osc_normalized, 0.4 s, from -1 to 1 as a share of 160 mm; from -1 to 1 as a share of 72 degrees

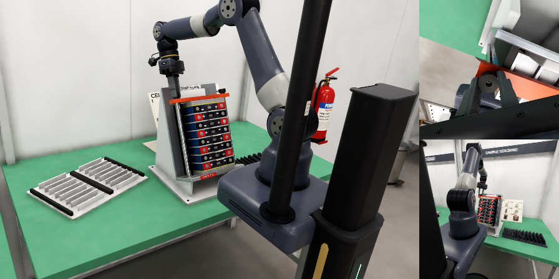R 512 101 353, -41 1 -91, 54 -80 -25, 27. Base. Camera -501 746 704, 71 -58 -40, -60 -80 8

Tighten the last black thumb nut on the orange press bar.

[0.000, -0.004, 0.000, -0.267, 0.006, -0.601, 0.99, 0.000, 0.000, 0.000]
